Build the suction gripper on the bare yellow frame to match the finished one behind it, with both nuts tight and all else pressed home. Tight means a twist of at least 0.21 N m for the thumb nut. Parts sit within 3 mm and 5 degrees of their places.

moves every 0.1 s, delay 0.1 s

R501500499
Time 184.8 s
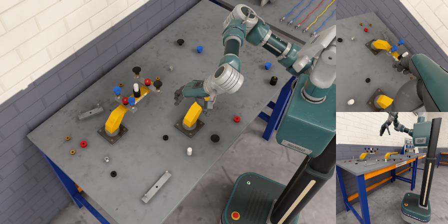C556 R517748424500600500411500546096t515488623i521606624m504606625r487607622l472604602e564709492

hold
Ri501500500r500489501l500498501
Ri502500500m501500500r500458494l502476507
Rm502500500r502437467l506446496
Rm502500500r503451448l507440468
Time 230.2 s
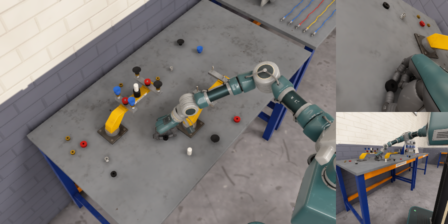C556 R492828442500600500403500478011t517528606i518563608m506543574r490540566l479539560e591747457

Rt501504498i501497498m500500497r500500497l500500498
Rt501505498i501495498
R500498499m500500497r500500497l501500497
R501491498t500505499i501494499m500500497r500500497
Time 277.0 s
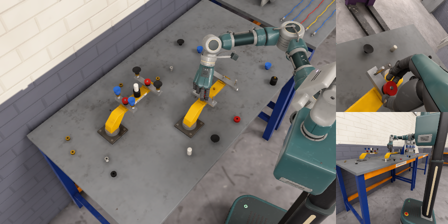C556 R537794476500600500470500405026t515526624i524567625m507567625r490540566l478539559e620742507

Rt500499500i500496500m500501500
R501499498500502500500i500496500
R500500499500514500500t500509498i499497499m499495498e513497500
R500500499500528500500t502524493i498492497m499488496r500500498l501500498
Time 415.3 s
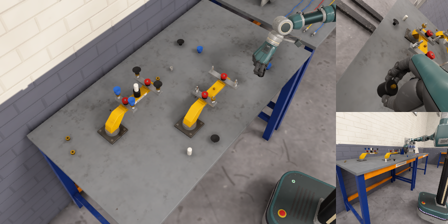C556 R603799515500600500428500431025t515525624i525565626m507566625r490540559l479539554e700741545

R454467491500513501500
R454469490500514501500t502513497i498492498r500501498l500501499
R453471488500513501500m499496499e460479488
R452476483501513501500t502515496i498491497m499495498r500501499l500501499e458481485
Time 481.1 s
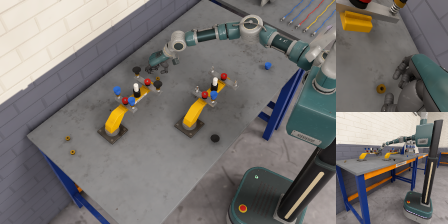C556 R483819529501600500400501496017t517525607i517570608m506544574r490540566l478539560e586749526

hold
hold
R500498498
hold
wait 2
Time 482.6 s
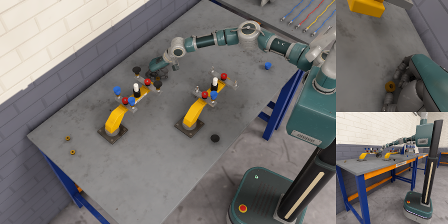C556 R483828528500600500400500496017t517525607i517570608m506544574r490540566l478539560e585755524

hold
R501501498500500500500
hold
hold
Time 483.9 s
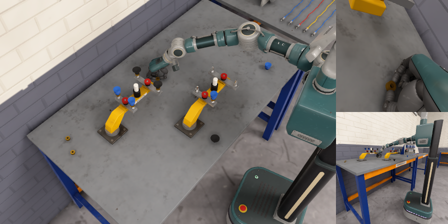C556 R482828528500600500400500496007t517530607i518562608m506544574r490540566l479539560e585756523

Rt501505497i501496497m500500497r500500497l501500497
R501498499m500500497r500500497
R501491499t501504499i501495499m500500497r500500497l500500497
R503483498t500501500i500497500m500500497r500500497
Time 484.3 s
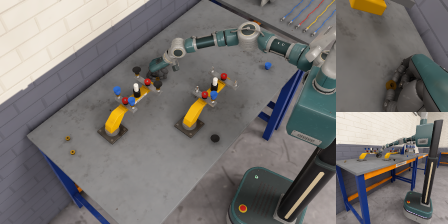C556 R483828528500600500400500496006t518532606i518562607m506544570r490540563l479539556e585755524

R511474496m500500497r500500497l500500498e511479514
R522469494i500498499m500500497r500501498l500501498e519468522
R533466492i501497499e527464526
R540466490t500503499i501497499r500501499
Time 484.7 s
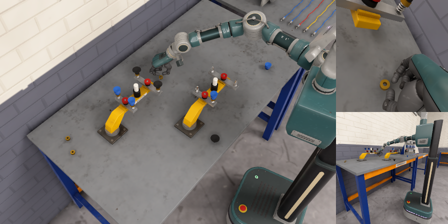C556 R491816526500600500400500496004t518532606i518559607m506544567r490541560l479540554e594742533

R542465490t500503499i500497499m500501498r500501498l500501499
R543466489t500504501i500497501m500500508r500499507l500499506
R542466489500500499500i500497502r500499507
R543466489t499503501i500497501e536475513
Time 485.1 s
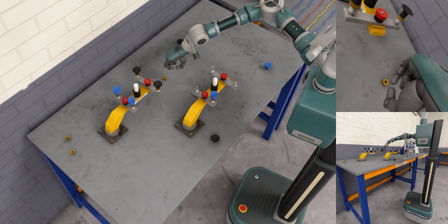C556 R508802522499600500400499496000t518536606i519556608m507543572r490540565l478539558e610729542

R543467489i500496500e538477511
R534475491t500503500i501496500
R517488495t500504500
R503497498500500499500t500504500i500498500
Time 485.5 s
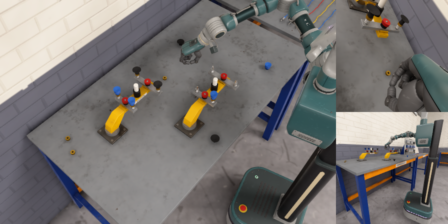C556 R522791519499600500400499496000t517539607i520552608m507544574r490540566l478539560e622723545

Rt500500499
Rt500502498i500496498m500500498r500500499l501500499
Rt501502498m500500497r500500497l501500498
Rr500500498
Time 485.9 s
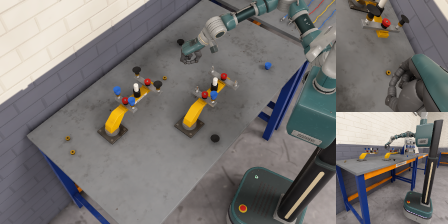C556 R521792519500600500400500496000t517540606i519551608m507544572r490540565l479540559e622723545

R495504500t500499500i500501499l500500499
R488510502t500492501i499510500m500500501r500500501l500500501
R478519505t500487500i498517500m500500502r500500502l500500502
R470525507t500487501i498516500
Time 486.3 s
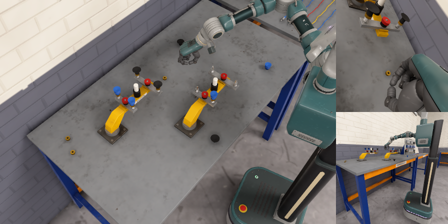C556 R518794520500600500400500496000t517535607i519557608m507544572r490540564l479539558e619724545

R464532509m500500502
R461535510t500497500e463525485
R461534510
R464530509
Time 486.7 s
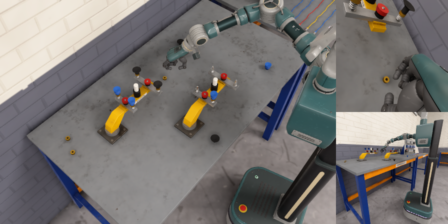C556 R500810526501600500400501496017t517525607i517570607m507544574r490540566l479540560e602736538

R472524507
R481517505
R490509502
R497503500
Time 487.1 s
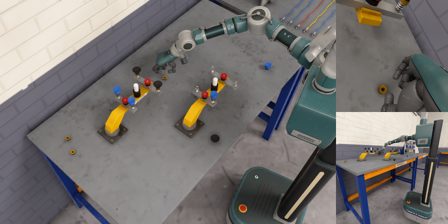C556 R492818528501600500400501496017t517525607i517570607m507544574r490540566l479540560e595744533

hold
hold
R501505499
R501511500
R501515500
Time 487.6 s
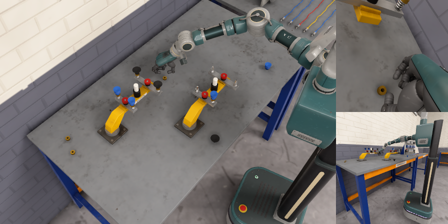C556 R491819529500600500400500496017t517525607i517570607m507544574r490540566l479540560e594745533

R501515499
R501513498
R501512498
R500509499
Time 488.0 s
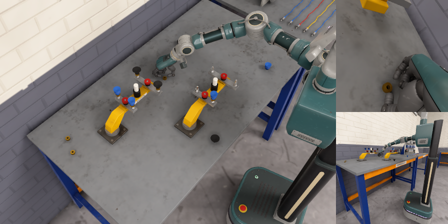C556 R491826529500600500400500496017t517525607i517570607m507544574r490540566l479540560e593750532

R501506498
R501502498
hold
hold
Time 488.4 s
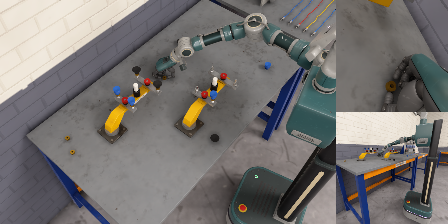C556 R491828529500600500400500496017t517525606i517570607m507544574r490540566l479540560e593751531

Ri500500501
hold
R501501499e498500498
hold
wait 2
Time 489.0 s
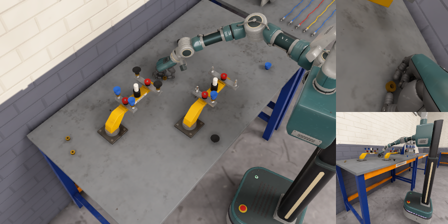C556 R491828529500600500400500496017t517525606i517569607m507544574r490540566l479540560e592750531

Rt500505500i500495501
Ri500495500
Ri500495500
Rt500502500i500495500
R502501498
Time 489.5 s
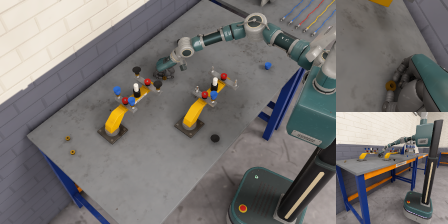C556 R491828529500600500400500496009t517530606i518563607m507544574r490540566l479540560e592751531

Rt500502500i500496501
Rt500499500i500499500
Rt500501499i500498499m500500498r500500499l500500499
Rt501504497i501496497m500500497r500500497l500500497
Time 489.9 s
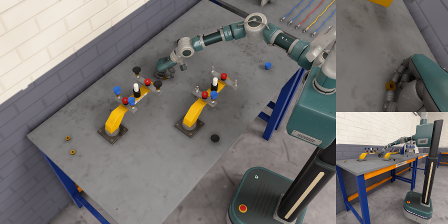C556 R491828529500600500400500496008t517529607i518561608m507544574r490540566l479540560e592750531

Rt501505498m500500497
Rt500503499i500497499
R501500498500499500500t499500500i500499500m500500501r500500501l500500501
Rt499498500i500500501m500500502r500500502l500500502
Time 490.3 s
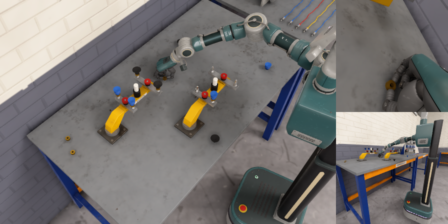C556 R491829529500600500400500496006t518531606i518561607m507544571r490540563l479540557e592751531

R501500498t500497500i500501500
R501499497t500497501i500502500
R501500496t500497500i500503500
Rt499496500i499504500
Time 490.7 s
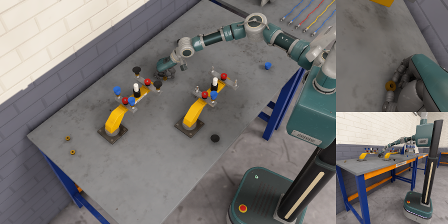C556 R491829529500600500400500495010t517528606i518563607m507544573r490540565l478540559e592751531

R501500497500501500500t499496500
Rt499496501i499503501
Rt500498501
hold
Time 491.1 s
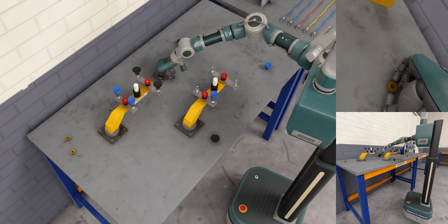C556 R491828528500600500400500496016t516524606i517566607m507544573r490540565l478540559e592750531

hold
hold
R501501497t501500500
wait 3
R500501498500499500500t501504501i500496501m499500501r500500501l500500501
hold
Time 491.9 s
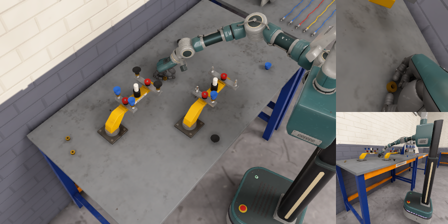C556 R491828528500600500400500496016t517524606i517566607m507544573r490540565l478540559e592750531

R501501498t500505500i500496501
Rt500504500i500495500
hold
Rt500501500i500500501
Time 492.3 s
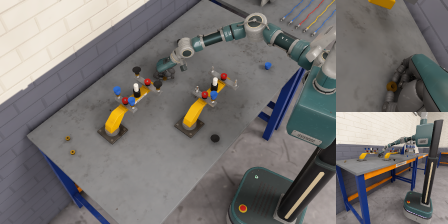C556 R491828528500600500400500495009t517529607i518562608m506543574r490540566l478540560e592751531

Rt500501499i500499499
Rt501503498i501496498m500500497r500500498l501500498
Rt501504498i501494498r500500497
Rm500500497l501500497
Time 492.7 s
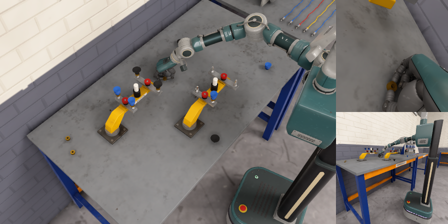C556 R491828528500600500400500495006t518531606i518561607m506544572r490540565l479540559e592751531

R502499498t500505498i501493498m500500497r500500497
R502493498m500500497r500500497l500500498
R503484498m500500497r500500497l500500498
R512472496t499504498i501492496m500500497r500500497l500500498
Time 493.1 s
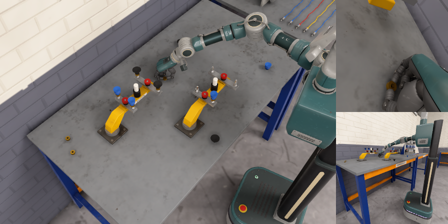C556 R492827528500600500400500495006t519531606i518561608m506544568r491540561l479540556e593750532

R524466493
R534462491m501500497r500501498l500501498e528465519
R539461489e533464518
R541460488e535468516
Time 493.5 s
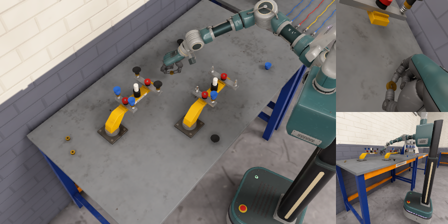C556 R504811525499600500400499495006t518532606i518561608m507544564r491541558l479541553e605734540

R542462488m500501499r499501498l500501498e537473514
R542462488500501499500
R543463488
R545465487m500501499r500502499
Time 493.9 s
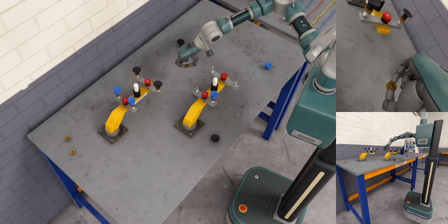C556 R522795520499600500400499497006t518532606i518561608m507544563r490541556l478542551e622724545

R546470487
R545477487e540493506
R542485488500500499500e538496505
R533492490
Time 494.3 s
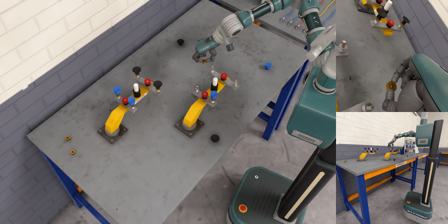C556 R541785515499600500400499497006t518532606i518561608m507545562r490543556l478542551e640720548

R523496493
R511499496
hold
R501499498
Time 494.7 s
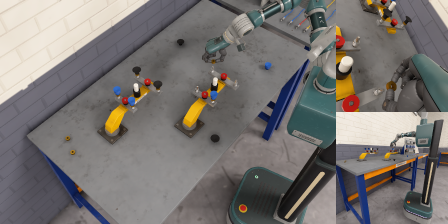C556 R547784513500600500400500497006t518532606i518561608m507545562r490543556l478542551e645721549

R501499498
R501500498
R501504499501500501500
R501508499501500502500
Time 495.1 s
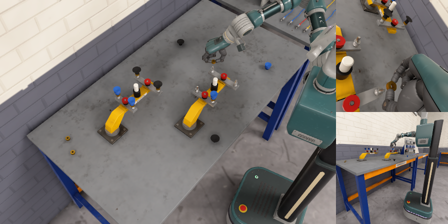C556 R547784513500600500400500496006t518532606i518561608m507545562r490543556l478542551e645721549

R501511499501500503500
R501511499501500503500
R501508499501500502500
R501506498501500501500
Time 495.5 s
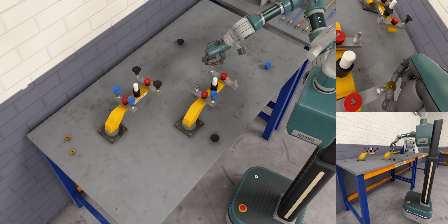C556 R547789514496600501400496496006t518532606i518561608m507545562r490543556l478542551e646724549

R500503498501500501500
hold
hold
hold
R501500499t498504498
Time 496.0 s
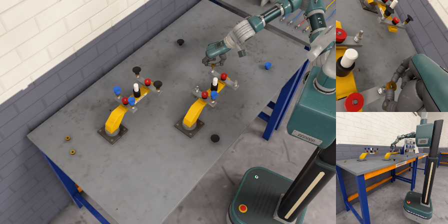C556 R547790513495600502400495496006t518532606i518561608m507545562r490543556l478542551e646725550

R500501499
R500503499
R500503499
R501503499
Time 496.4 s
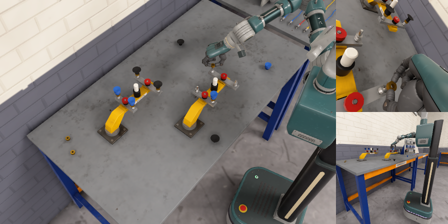C556 R547791514495600502400495496006t517532607i518561608m507545562r490543556l478542551e645725550

R501503498
hold
R500501498
hold
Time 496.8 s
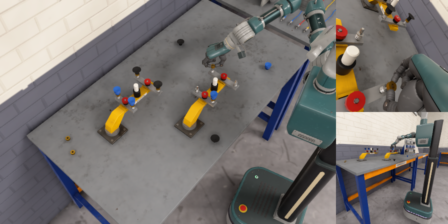C556 R547792514495600502400495496006t517532607i518561608m507545562r490543556l478542551e645726550

hold
R500502499
R500505499
R500506499
R500506499e500498500
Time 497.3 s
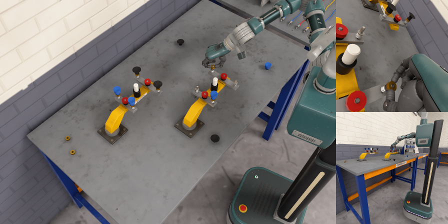C556 R547794514495600502400495496006t517532607i518561608m507545562r490543556l478542551e645726550

R500505499e500499500
R500503499
hold
hold
